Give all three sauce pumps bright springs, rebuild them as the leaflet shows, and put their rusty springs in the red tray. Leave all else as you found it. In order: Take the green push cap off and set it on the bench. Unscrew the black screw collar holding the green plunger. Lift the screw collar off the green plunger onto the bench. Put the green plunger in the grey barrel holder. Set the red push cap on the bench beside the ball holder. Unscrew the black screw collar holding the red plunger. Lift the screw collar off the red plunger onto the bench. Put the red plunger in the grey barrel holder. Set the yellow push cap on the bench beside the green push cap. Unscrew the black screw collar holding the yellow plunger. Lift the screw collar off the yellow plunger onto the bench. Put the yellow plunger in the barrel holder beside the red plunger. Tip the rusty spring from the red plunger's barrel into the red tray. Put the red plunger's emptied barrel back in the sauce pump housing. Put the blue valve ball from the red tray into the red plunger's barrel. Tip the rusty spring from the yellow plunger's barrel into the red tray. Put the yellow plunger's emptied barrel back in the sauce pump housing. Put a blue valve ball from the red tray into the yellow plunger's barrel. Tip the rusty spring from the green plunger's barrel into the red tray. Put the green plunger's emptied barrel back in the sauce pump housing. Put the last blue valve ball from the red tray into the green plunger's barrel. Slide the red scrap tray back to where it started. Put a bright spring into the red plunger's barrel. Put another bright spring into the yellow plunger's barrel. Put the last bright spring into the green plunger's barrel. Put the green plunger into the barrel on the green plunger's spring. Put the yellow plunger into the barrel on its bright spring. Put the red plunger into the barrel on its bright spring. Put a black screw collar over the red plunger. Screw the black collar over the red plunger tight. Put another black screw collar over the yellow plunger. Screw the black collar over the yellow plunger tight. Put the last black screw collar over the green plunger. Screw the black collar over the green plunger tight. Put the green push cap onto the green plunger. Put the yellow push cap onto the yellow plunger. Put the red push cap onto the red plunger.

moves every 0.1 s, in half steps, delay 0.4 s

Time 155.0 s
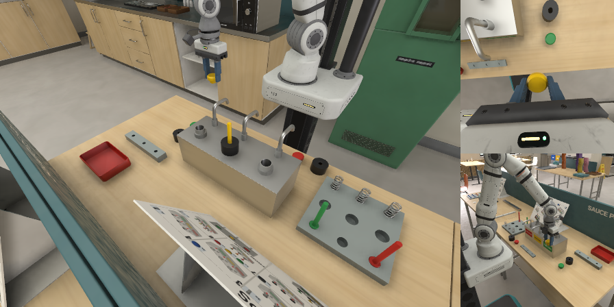C545 R483592437503600497423504564040e541463455

R500600500
R500592500
R500580500
R500558500
R500538500
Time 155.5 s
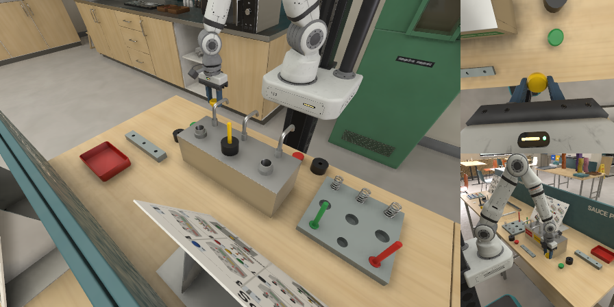C545 R483617437503600497423504564040e522471449

R500524500
R502520499
R502518499
R500518500
R500510500
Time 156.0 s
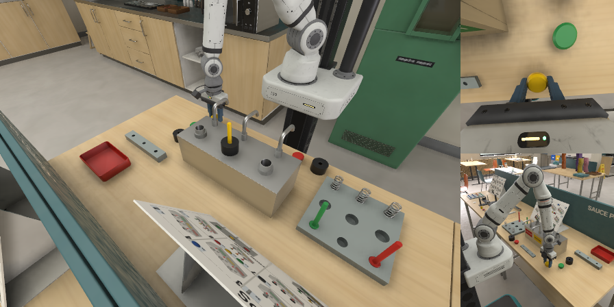C545 R483634437503600497423504564040e506484444

hold
hold
hold
R500500500500500500528
hold
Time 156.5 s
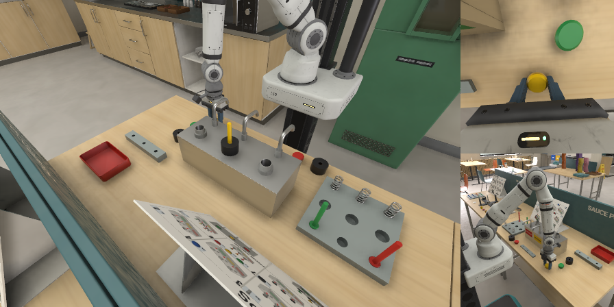C545 R483638437503600497423504564040e502488443

hold
hold
hold
hold
hold
hold
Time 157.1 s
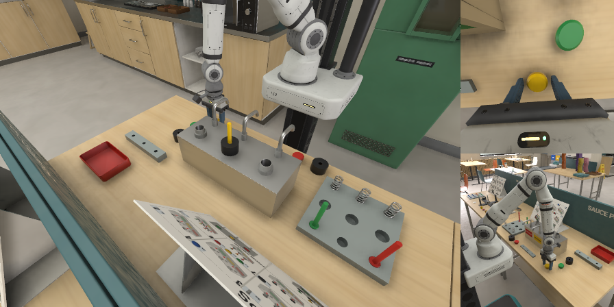C545 R483638437503600497423504564061e502488443

R501482502
R501460502
R504434503
R504418500
R502408499
R500404500
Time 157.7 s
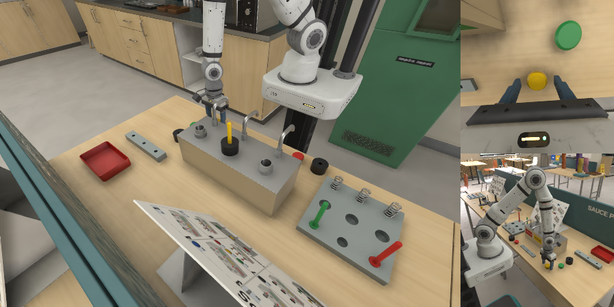C545 R483634437503600497423504564068e505485444

R496402500
R496400500
R496402500
R497404499
R500414491500504500500
